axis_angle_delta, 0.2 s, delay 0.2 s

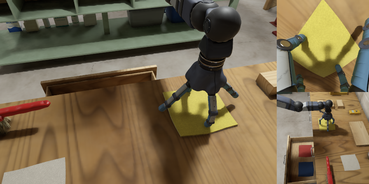R 528 -226 898, 0 0 -100, 92 -40 0, 119, tips 0 -68 147, 115 0 129, 0 67 147, -110 0 133. Base. Camera 755 -596 1355, -58 40 -71, 57 82 -1

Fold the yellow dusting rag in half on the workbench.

position: 0.0 0.0 -0.1; rotation: 0.38 0.93 0.00 0.2; gripper: 10.2; thumb: 0.0 0.8 0.0; index: -0.1 0.0 0.0; middle: 0.0 -1.0 -0.1; ring: -0.4 0.0 -0.4
base: 0.0 0.0 0.0
